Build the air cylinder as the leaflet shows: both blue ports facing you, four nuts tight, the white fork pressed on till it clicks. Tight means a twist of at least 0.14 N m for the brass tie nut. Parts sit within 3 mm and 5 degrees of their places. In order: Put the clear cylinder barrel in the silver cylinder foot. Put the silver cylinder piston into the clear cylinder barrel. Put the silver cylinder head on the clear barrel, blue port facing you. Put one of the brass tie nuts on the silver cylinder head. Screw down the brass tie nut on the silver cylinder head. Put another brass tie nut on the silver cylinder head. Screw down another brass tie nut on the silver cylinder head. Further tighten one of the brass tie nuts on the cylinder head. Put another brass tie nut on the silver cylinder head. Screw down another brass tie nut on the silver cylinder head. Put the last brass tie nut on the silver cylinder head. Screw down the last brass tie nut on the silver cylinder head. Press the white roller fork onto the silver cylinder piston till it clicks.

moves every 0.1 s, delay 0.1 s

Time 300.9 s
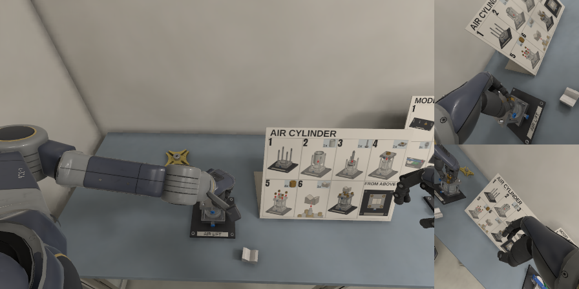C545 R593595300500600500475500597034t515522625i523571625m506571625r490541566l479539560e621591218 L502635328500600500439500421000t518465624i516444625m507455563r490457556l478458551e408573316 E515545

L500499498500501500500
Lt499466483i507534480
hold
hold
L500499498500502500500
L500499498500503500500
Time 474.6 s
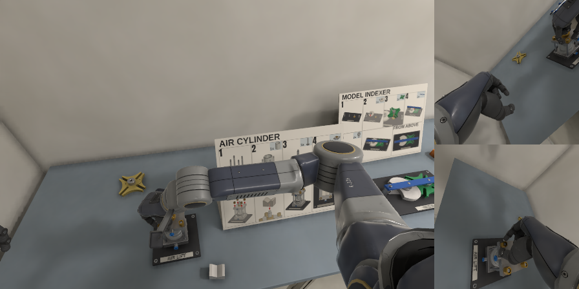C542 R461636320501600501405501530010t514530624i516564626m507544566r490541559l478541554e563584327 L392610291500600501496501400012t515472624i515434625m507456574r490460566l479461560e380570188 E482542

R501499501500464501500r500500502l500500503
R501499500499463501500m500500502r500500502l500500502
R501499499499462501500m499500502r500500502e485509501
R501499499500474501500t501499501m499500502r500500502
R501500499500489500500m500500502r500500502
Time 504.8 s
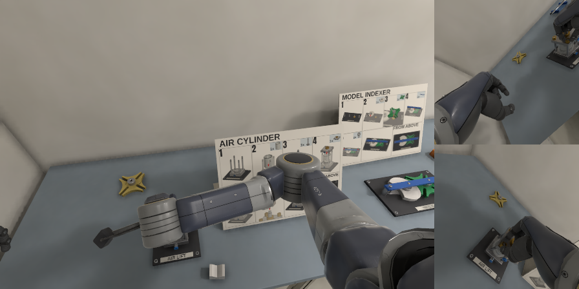C542 R461637321500600500464500593001t513535624i517556626m507545563r490543556l478542551e544593326 L392611291500600500496500400012t515472624i515434625m507456574r490460566l479461560e380570188 E482542

hold
Rt510519493i503482493
Rt499500500i500499500
Rt500498500i499502500
R501499499t500497500i498503500
Rt502497500i499503499
R502499499t502493500i499507499m500500502r500499502l500499501
Rt502495500i499507499m500497504r501497503l501497503
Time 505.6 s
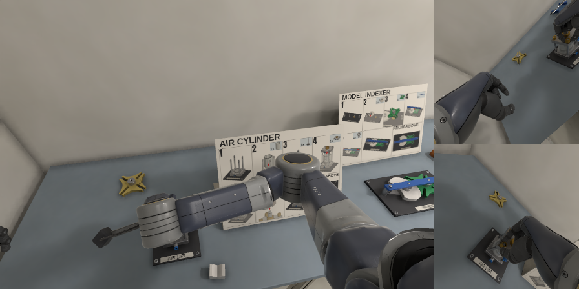C542 R461637321500600500464500593007t513531624i516560626m507545563r490543556l478542551e544593326 L392611291500600500496501400012t515472624i515434625m507456574r490460566l479461560e381570188 E482542

Rt501498500i499505500m500499507r500499505l500499504
Rm500500504r500499503l501499503
Rm500500503r500500502l501499506
Rm500500502r500501504l501499505
Rr500501504
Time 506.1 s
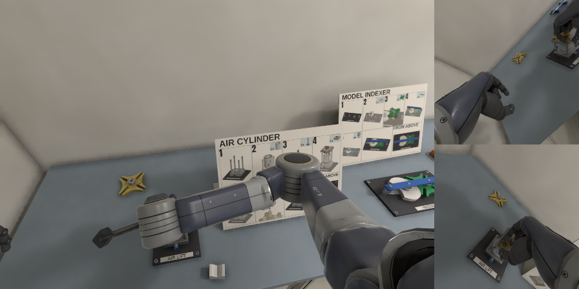C542 R461636321500600500464500593012t515528624i515566626m507543569r490541561l479539557e543593326 L392611291500600500496500400012t515472624i515434625m507456574r490460566l479461560e380570188 E482542

Rm499500502
Rm499500502r500500502
Rm500500502r500499501
R501493499m500500502e498494503
R501480499r500499501e495489504
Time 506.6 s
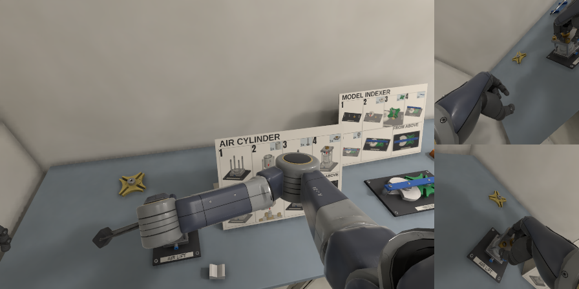C542 R461636321500600500464500593012t515528624i515566626m506543572r490541565l479539559e543593326 L392611291500600500496501400012t515472624i515434625m507456574r490460566l479461560e380570188 E482542

R501469500m500501502r500499501e495486505
R502465499e494484505
R502468499e493485504
R501474499e494488503
R501483499
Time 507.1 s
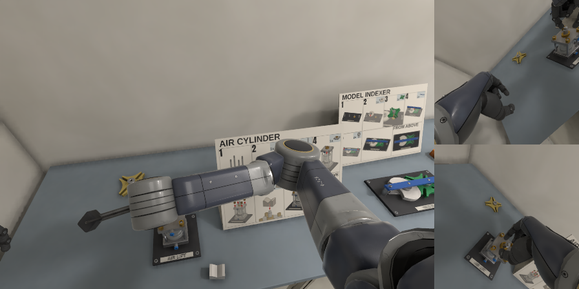C542 R461620321500600500464500593012t515528624i515566626m507544574r490540566l479539559e541585329 L392611291500600500496500400012t515472624i515434625m507456574r490460566l479461560e380570188 E482542

hold
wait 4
R501500500
hold
hold
hold
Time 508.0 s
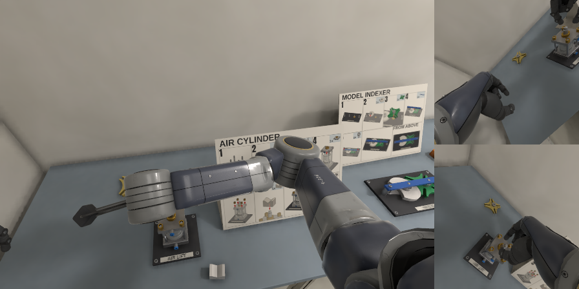C542 R461618321500600500464500593012t515528624i515566626m507544574r490540566l479539559e540584329 L392611291500600500496500400012t515472624i515434625m507456574r490460566l479461560e380570188 E482542

Rt500499501i500501501
Rt500491502i500511502m499501510
Rt500477502i501524501m498509531
Rt500468500i504533499m498542548
Rt501469497i508529497m499554541
Ri506517497m502548520
Ri505507498m502529502
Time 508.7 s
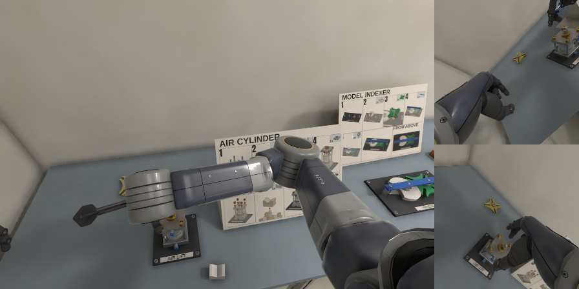C542 R461618321500600500464500593085t515494625i521602625m504586626r490540566l479539559e540584329 L392611291500600500496500400012t515472624i515434625m507456574r490460566l479461560e380570188 E482542

Rt500496499m502514499
hold
hold
R503499499t500501500i500499500m500499500
R510495495500496500500t500509502i500491501m500491500
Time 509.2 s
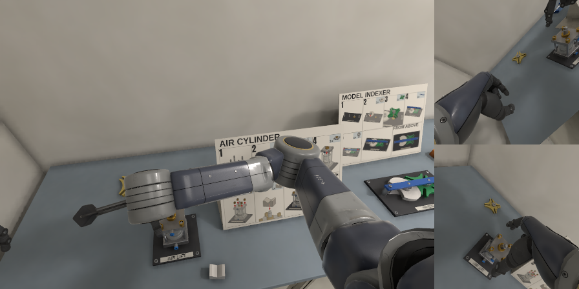C542 R461618321500600500464500593096t515488623i524606624m507606626r490540566l479539559e540584329 L392611291500600500496500400012t515472624i515434625m507456574r490460566l479461560e380570188 E482542

R518491491500491500500t500512501i500487501m500488500
R526493487500487500500t500515501m500489500
R531497484500485500500t500512500i500490499m500488500
R534500482500483500500t500502500i500499500m500498500e544502495
R534500482500483500500t500515500i499491500m500491499r500500498l500500499
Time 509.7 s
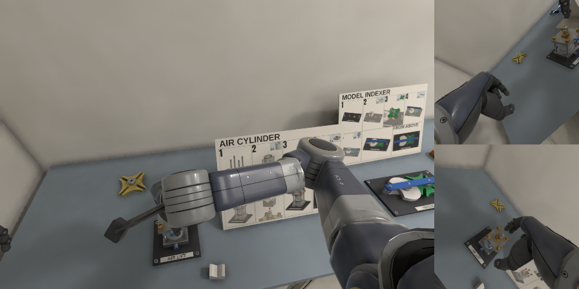C542 R473615315500600500446500584071t515505624i524590625m507591626r490540566l479539559e552584329 L392611291500600501496501400012t515472624i515434625m507456574r490460566l479461560e380570188 E482542

R533499483500483500500t500504500i500496500m500495500r499500500l500500501
R533500483500483500500t500514499i500492500m500493499r500500499l500500499
R531504484499483500500t500497500i501500500m500499501r500500501l500500501
R528508486499483500500i500501500
R521517489500483500500m500501500e544506468
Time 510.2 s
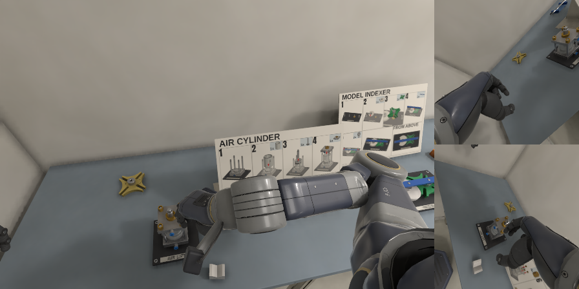C542 R490616306499600500421500562056t515513624i524584626m507585625r490540566l478539559e578587320 L392610291500600501496501400012t515472624i515434625m507456574r490460566l479461560e380570188 E482542

R514525492500483500500
R509531495500483500500
R506534497500483500500
R506536497500483500500
R507536496500483500500
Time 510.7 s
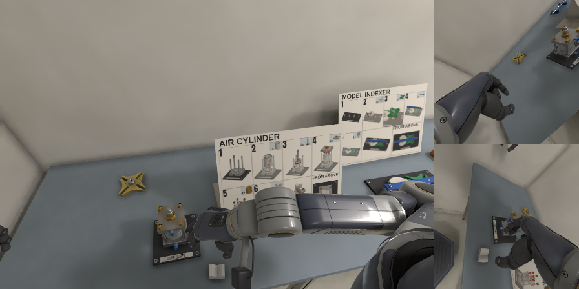C542 R496632303500600500406500533061t515509625i524585625m507585625r490540566l478539560e597591304 L392610291500600500496500400012t515472624i515434625m507456574r490460566l479461560e380570189 E482542

R507535496500483500500
R506534497500483500500
R505530498500485500500
R504523498500489500500
R503512498500494500500
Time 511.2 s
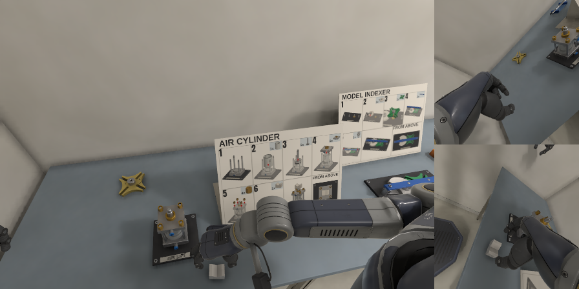C542 R498650302500600500400500504061t515509625i524585625m507585625r490540566l478539560e601587301 L392610291500600500496500400012t515472624i515434625m507456574r490460566l479461560e380570189 E482542

R502504499
R501500499
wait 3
R500499499
hold
R500499498
hold
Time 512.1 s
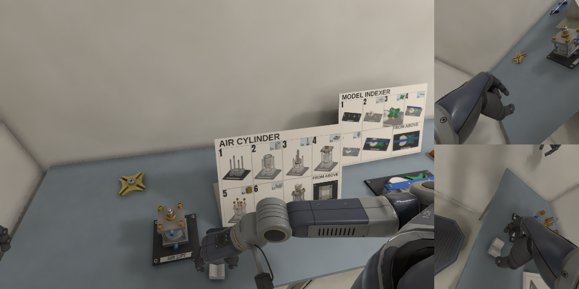C542 R499652301500600500400500501061t515509625i524585625m507585625r490540566l478539560e601586302 L392610291500600500496500400012t515472624i515434625m507456574r490460566l479461560e380570188 E482542

R500500499
hold
R501507500
R501519501
R501526501
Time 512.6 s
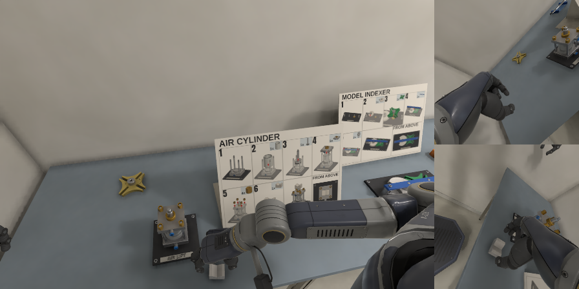C542 R498656302500600500400500501061t515509625i524585625m507585625r490540566l478539560e600588301 L392610291500600500496500400012t515472624i515434625m507456574r490460566l479461560e380570189 E482542

R501524500
R501516499
hold
hold
hold
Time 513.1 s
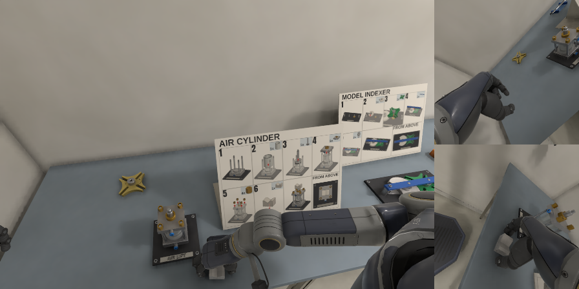C542 R499663302500600500400500501061t515509625i524585625m507585625r490540566l478539560e599592300 L392610291500600500496500400012t515472624i515434625m507456574r490460566l479461560e380570188 E482542

R501500500t500504500i500495500m500495500
hold
Ri500495500m500495500
Rt500504500i500495500m500495500
Ri500495500m500495500
Rt500504500i500495500m500495500
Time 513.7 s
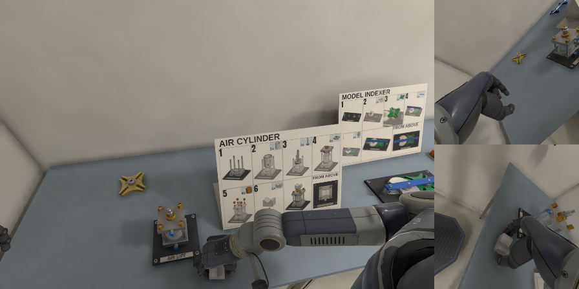C542 R499663302500600500400500501050t515514625i524578625m506579625r490540566l478539560e600592300 L392610291500600500496500400012t515472624i515434625m507456574r490460566l479461560e380570188 E482542

Rt500504500i500495500m500495500
Rt500504500i500495500m500495501
Rt500505500i500495500m500495500
Rt500501500i500495500m500495500
Rt500507499i500497500m500497499
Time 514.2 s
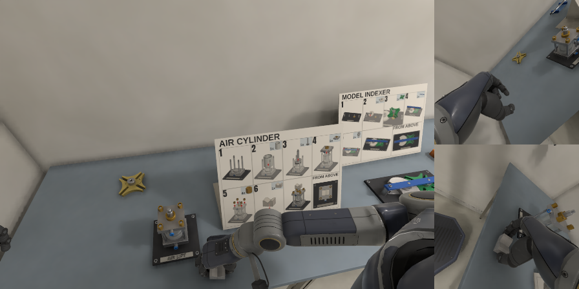C542 R499663302500600500400500501040t515517625i524572626m506572626r490540566l478539560e600592300 L392610291500600500496500400012t515472624i515434625m507456574r490460566l479461560e380570189 E482542

Rt501518496i499493498m500493497r500500497l501500498
Rt502529492i499489497m499489496
Rt502530491i498487496m499487495r500500497l501501497
Rt502530491i498484496m499485495r500500497l501501497
R500498499t502529492r500500497
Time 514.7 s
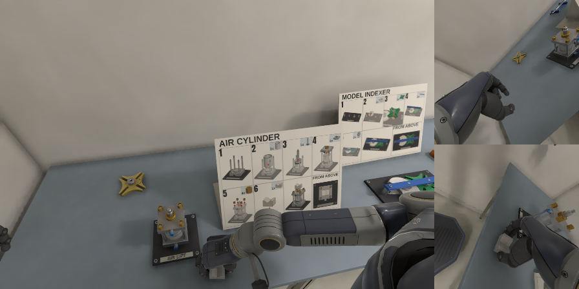C542 R499663302500600500400500501036t515520624i523572625m506571625r490540563l479540557e599592300 L392610291500600500496500400012t515472624i515434625m507456574r490460566l479461560e380570188 E482542

R500496499i499484496r500500497l500500498
R501492499r500500497l500500498
R501488499
R500485499r500501497l500501498
R501484499e501489505
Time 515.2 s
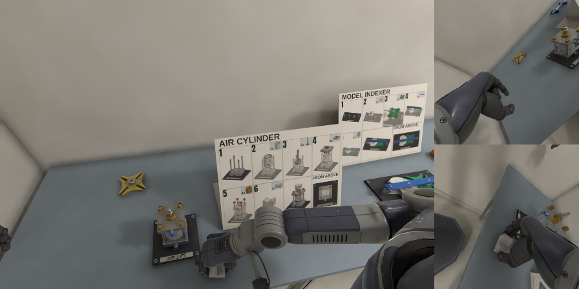C542 R499659302500600500400500501036t515520624i524571625m506571625r490540559l479540554e600590301 L392610291500600500496500400012t515472624i515434625m507456574r490460566l479461560e380570188 E482542

R501487499
Rr500501498l500501498
hold
R500499500
Rr499502499
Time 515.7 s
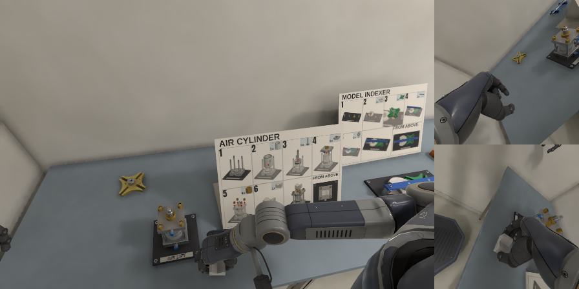C542 R499655302500600500400500501036t515520624i524571625m506571625r490542556l478542551e600587302 L392611291500600500496500400012t515472624i515434625m507456574r490460566l479461560e380570188 E482542

hold
R501500499
hold
R501500499
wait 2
R500487500500499500500
R499472501
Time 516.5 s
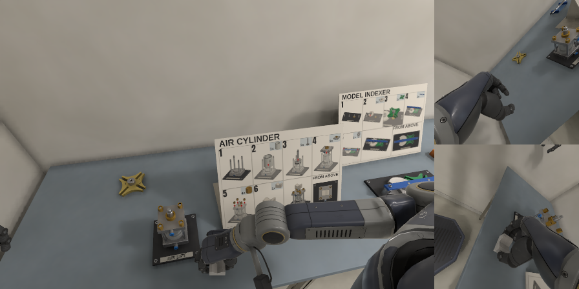C542 R499655302500600500400500501036t515520624i524571625m506571625r490543556l478542551e600587302 L392611291500600500496500400012t515472624i515434625m507456574r490460566l479461560e380570188 E482542

R496462503500498500500
R493456506500496500500
R490454508500495500500
R486456511500495500500
R476469518500496500500e477485525
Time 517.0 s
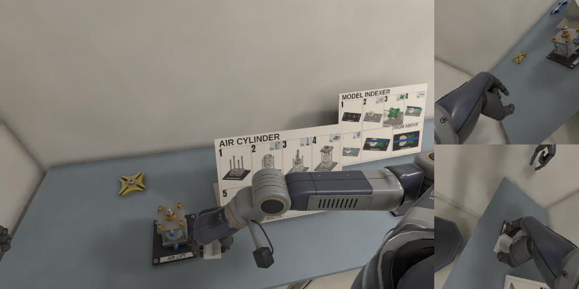C542 R495633305500600500400500494036t515520624i524571625m506571625r490543556l478542551e598575309 L392611291500600500496500400012t515472624i515434625m507456574r490460566l479461560e380570188 E482542

R467483525500496500500e468493529
R463492529500495500500e462499528
R462495530500495501500e462501524
R464494528500496501500e463500520
R468493526500497500500
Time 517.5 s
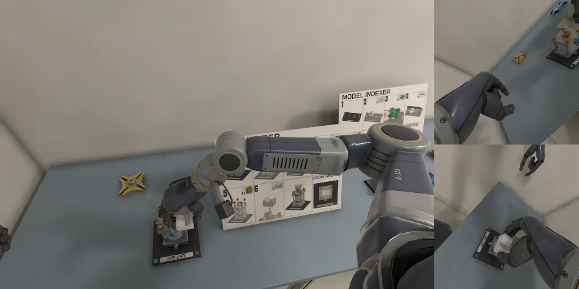C542 R474625321500600499401500485036t515520624i524571625m506571625r490543556l478542551e577571325 L392610291500600500496500400012t515472624i515434625m507456574r490460566l479461560e380570188 E482542

R475494521501497500500
R482496514
R491497507
hold
hold
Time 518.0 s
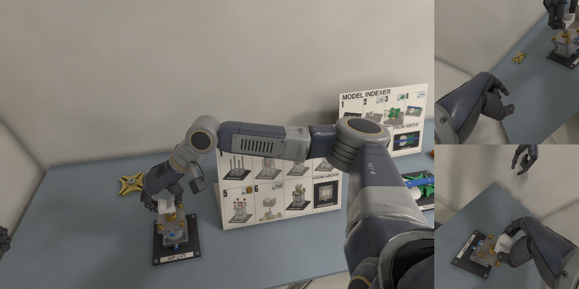C542 R466623328501600500402501482036t515520624i524571625m506571625r490543556l478542551e568571328 L392610291500600500496500400012t515472624i515434625m507456574r490460566l479461560e381570188 E482542

hold
hold
R502504500500500501500
R503508500
R503507500
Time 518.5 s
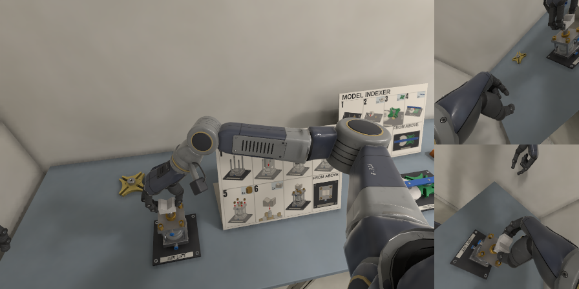C542 R466624329500600500402500482036t515520624i524571625m506571625r490543556l478542551e568572328 L392610291500600500496501400012t515472624i515434625m507456574r490460566l479461560e380570188 E482542

R502504499
R501503499
R501503499
R501503499
R501503499
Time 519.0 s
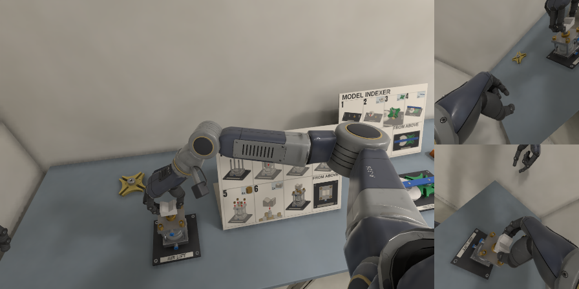C542 R466627329500600500402500482036t515520624i524571625m506571625r490543556l478542551e569574328 L392610291500600500496500400012t515472624i515434625m507456574r490460566l479461560e380570188 E482542

R501504499
R501504499e500500500
R501503499e500500500
R501504499e499502500
R501504499e499502500
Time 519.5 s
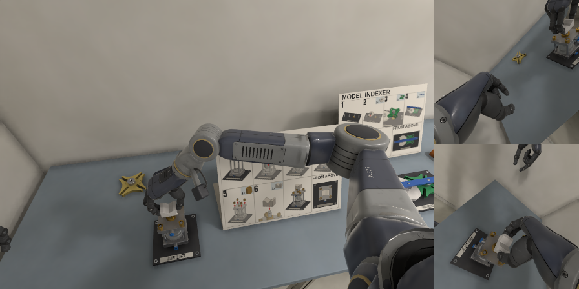C542 R466628329499600500402499482036t515520624i524571625m506571625r490543556l478542551e568575328 L392611291500600500496501400012t515472624i515434625m507456574r490460566l479461560e380570188 E482542

Re499502500
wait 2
R501498499
R501494499t504530492
R501493499
hold
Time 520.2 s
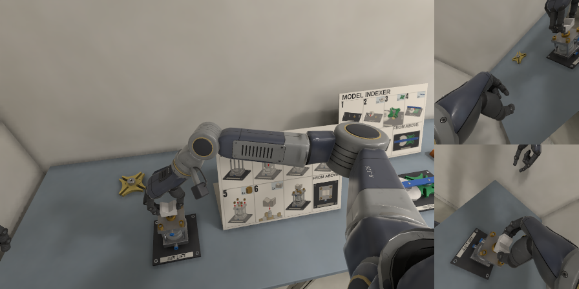C542 R466627329500600500402500482036t515520625i524571625m506571625r490543556l478542551e568574328 L392611291500600500496500400012t515472624i515434625m507456574r490460566l479461560e380570188 E482542

hold
hold
R501503499
R501506499
R501505499
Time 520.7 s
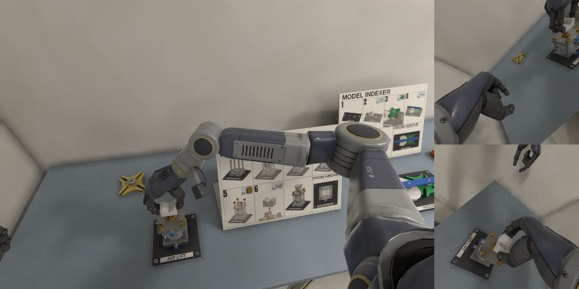C542 R466628329500600500402500482036t516520625i524571625m506571625r490543556l478542551e568574328 L392610291500600500496500400012t515472624i515434625m507456574r490460566l479461560e380570188 E482542

R501501499
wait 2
Rt501516497i499492498m500493498
Rt499500500i500499500m500499500
Rt500499500i500502500m500501500
Rt500498500i500503500m500503500
Rt501497500i500504500m500504500
Rt500493500i500508500m500508500r500499502l500499501
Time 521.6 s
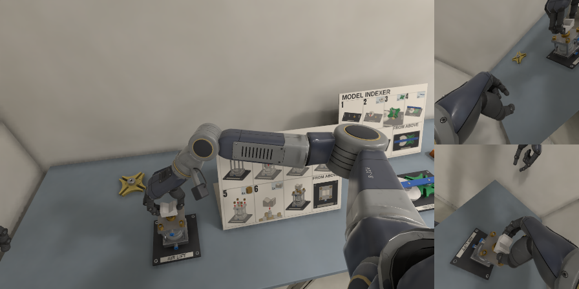C542 R466628329499600500402499482041t515517625i524573625m506572625r490543556l478542551e568575328 L392611291500600500496500400012t515472624i515434625m507456574r490460566l479461560e380570188 E482542

Rt500491500i500510500m500511500r501496503l501497503
Rt499494500r500499505l500499504
Rr500499504l501499503
Ri500502500r500500507l500501504
Rl501499505
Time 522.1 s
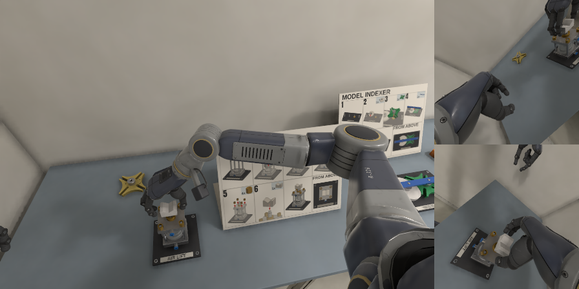C542 R466628329500600500402500482060t515509625i524583625m506584625r490541560l478540554e568575328 L392611291500600500496500400012t515472624i515434625m507456574r490460566l479461560e380570188 E482542

hold
Rt500501500
hold
hold
R502485499e499489502
R505472498
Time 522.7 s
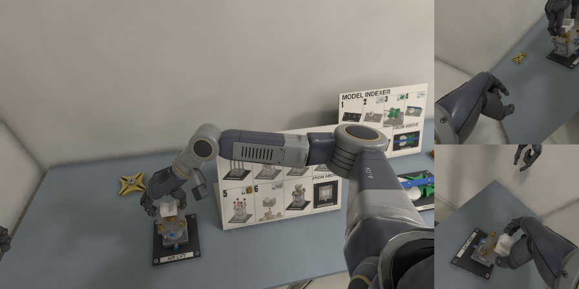C542 R466628329500600500402500482060t515509625i524584625m506584625r490540566l479539559e568575328 L392611291500600500496500400012t515472624i515434625m507456574r490460566l479461560e380570188 E482542

R518472492
R534479485
R545486482e542494481
R549489481e543496476
R546487481e542496473
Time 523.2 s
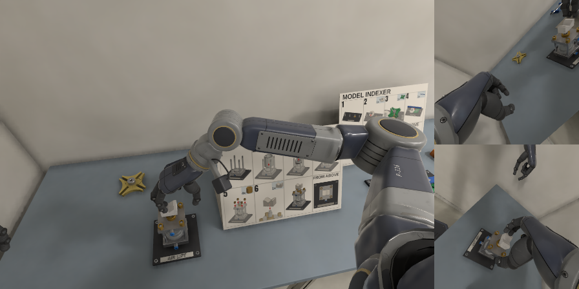C542 R479616324499600500402499482060t515509625i524584625m506585625r490540566l479539559e581568323 L392610291500600500496500400012t515472624i515434625m507456574r490460566l479461560e381570188 E482542

R541483483e536496473
R532484487e528496477
R523488490e518498483
R513493494e508498491
hold
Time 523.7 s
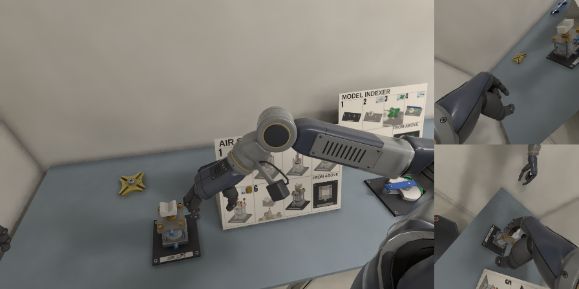C542 R498609316499600500402499482060t515509625i524584625m506585625r490540566l479539559e599567310 L392610291500600500496501400012t515472624i515434625m507456574r490460566l479461560e380570188 E482542

hold
hold
hold
hold
hold
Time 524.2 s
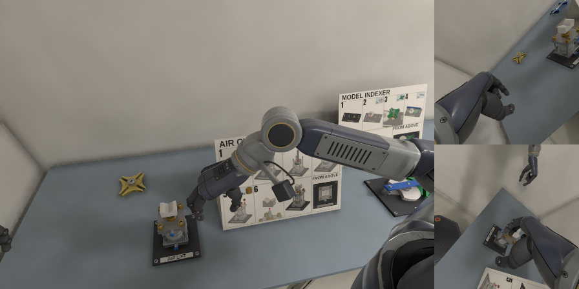C542 R499609316500600500402500482060t515509625i524584625m506585625r490540566l479539559e600567309 L392611291500600500496500400012t515472624i515434625m507456574r490460566l479461560e380570188 E482542

hold
hold
hold
hold
hold
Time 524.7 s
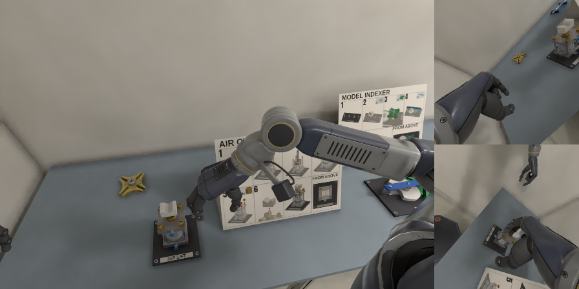C542 R499609316500600500402500482060t515509625i524584625m506585625r490540566l479539559e600567309 L392611291500600500496500400012t515472624i515434625m507456574r490460566l479461560e380570188 E482542

done
